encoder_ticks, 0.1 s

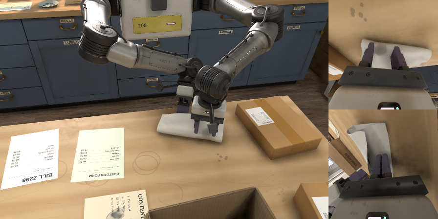R joints 92 5 -114 105 52 -93 40, 500 13 878, 61 -27 -74, -68 30 -67, 2. L joints 94 16 -106 74 98 -77 -148, 611 60 918, 0 0 -100, -40 -91 0, 44. Torso joints 280. Base. Camera 1201 -194 1503, -76 16 -63, 19 98 1
3091,2105,755,3239,2635,988,2509,2,3122,2230,847,2886,3168,1167,368,44,280,0,0,2048

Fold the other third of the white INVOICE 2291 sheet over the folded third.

3088,2105,753,3237,2634,991,2509,7,3123,2231,848,2888,3169,1166,369,44,279,0,0,2048
